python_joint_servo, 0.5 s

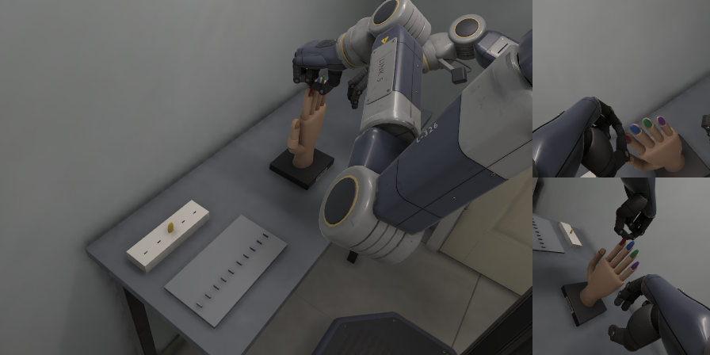R joints 11 -17 10 109 50 -64 -67, 386 -186 167, 24 14 -96, 78 56 28, 30, tips 15 24 124, 24 69 125, 6 69 125, -10 40 66, -21 39 59. L joints 10 27 -70 99 -12 -80 61, 459 -49 237, 16 -10 -98, -99 5 -16, 0, tips 17 -38 106, 20 -51 108, 6 -45 63, -10 -43 56, -22 -41 51. Torso joints 745. Base. Camera 153 576 650, 38 -61 -69, -80 -59 9
right.servo_j([0.200, -0.305, 0.172, 1.904, 0.870, -1.110, -1.176])
right.gripper.move(0.030)
right.move_thumb(0.015, 0.024, 0.124)
right.move_index(0.024, 0.069, 0.125)
right.move_middle(0.006, 0.069, 0.125)
right.move_ring(-0.010, 0.040, 0.066)
right.move_little(-0.021, 0.039, 0.059)
left.servo_j([0.175, 0.476, -1.214, 1.725, -0.205, -1.395, 1.072])
left.gripper.move(0.000)
left.move_thumb(0.017, -0.038, 0.106)
left.move_index(0.020, -0.051, 0.108)
left.move_middle(0.006, -0.045, 0.063)
left.move_ring(-0.010, -0.043, 0.056)
left.move_little(-0.022, -0.041, 0.051)
torso.move(0.745)
base.move(0.000, 0.000, 0.000)

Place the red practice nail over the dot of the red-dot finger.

right.servo_j([0.199, -0.305, 0.172, 1.904, 0.869, -1.109, -1.175])
right.move_middle(0.006, 0.070, 0.125)
left.servo_j([0.121, 0.466, -1.191, 1.696, -0.268, -1.440, 1.177])
left.move_thumb(0.018, -0.043, 0.104)
left.move_index(0.020, -0.047, 0.106)
left.move_little(-0.021, -0.041, 0.052)
